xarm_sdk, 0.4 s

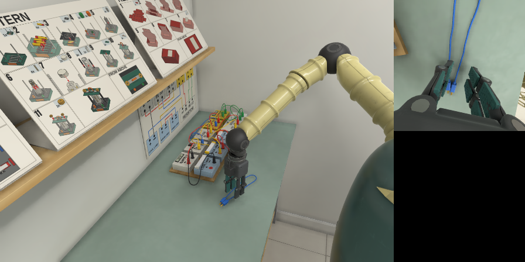R 610 -8 864, 0 5 -100, -100 -4 0, 36. Base. Camera 14 616 1647, 69 -52 -51, -63 -77 -6
arm.set_servo_cartesian([610.3, -7.5, 863.6, -179.9, 2.9, -87.8])
arm.set_gripper_position(272)
base.move(0.0, 0.0, 0.0)

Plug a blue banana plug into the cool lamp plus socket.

arm.set_servo_cartesian([610.5, -9.5, 863.2, -180.3, 3.3, -87.4])
arm.set_gripper_position(105)
base.move(0.0, 0.1, 0.0)
